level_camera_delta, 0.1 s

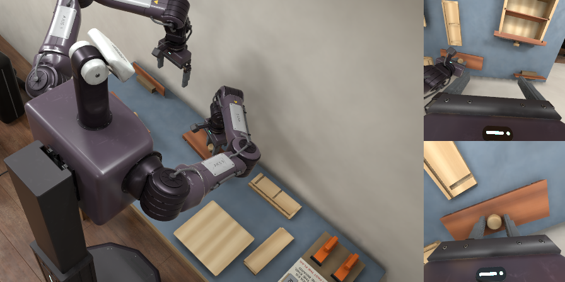R 179 1330 1013, -1 100 0, -42 0 91, 41. L 6 1059 1113, 0 100 0, -73 0 69, 110. Base. Camera 1367, 10 78 62, 99 -13 0

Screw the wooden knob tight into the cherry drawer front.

R501499500500475500500 L500500500 B500500500
